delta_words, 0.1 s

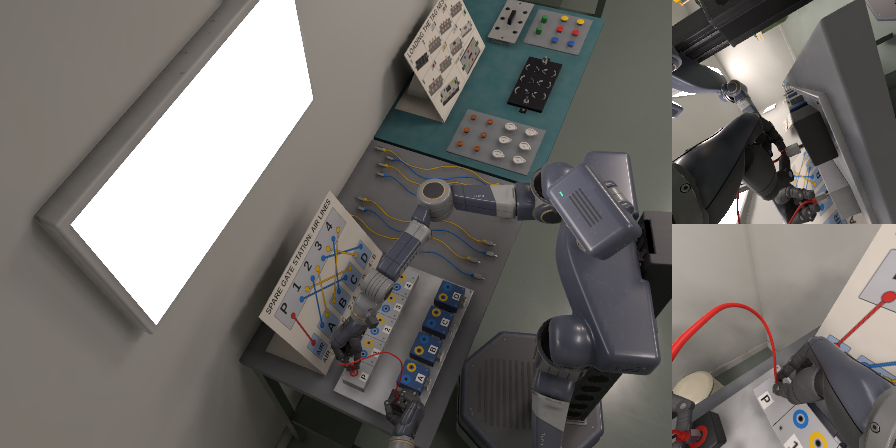R -124 1546 576, 14 82 -55, -99 7 -14, 0, tips 15 34 126, 17 54 126, 6 44 66, -10 42 58, -21 41 53. L -13 1552 502, -48 23 85, -87 4 -50, 0, tips 17 -35 106, 19 -55 108, 6 -45 62, -10 -43 56, -22 -41 51. Base. Camera 1633, -9 83 55, 99 11 0

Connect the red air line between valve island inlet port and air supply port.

R right 1 down 14 tipaway 0 open 1t501515495i501488496m500500500r500500500l500500500 L left 1 down 9 near 2 tipaway 0 open 1t502491496i502509496m500500501r500500500l500500500 B500500500
